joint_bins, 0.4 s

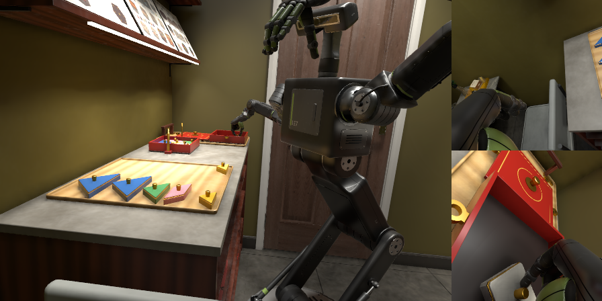R joints 122 137 -86 65 66 -63 -36, -47 -837 908, -17 -18 -97, 69 -72 1, 9, tips 16 30 124, 16 62 126, 6 45 63, -11 43 56, -22 41 51. L joints 7 130 38 113 122 -78 43, 340 254 1276, 0 0 -100, -100 0 0, 96, tips 15 12 123, 21 -106 124, 4 -106 125, -13 -107 122, -28 -104 102. Torso joints 404. Base. Camera 705 789 1196, -38 -90 -22, -93 38 4

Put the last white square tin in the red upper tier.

116 125 139 139 131 114 135 40 128 125 128 127 132 127 128 127 134 128 127 133 128 126 132 128 127 128 128 128 128 128 255 128 128 128 128 128 128 128 128 128 128 128 128 128 128 128 128 128 128 128
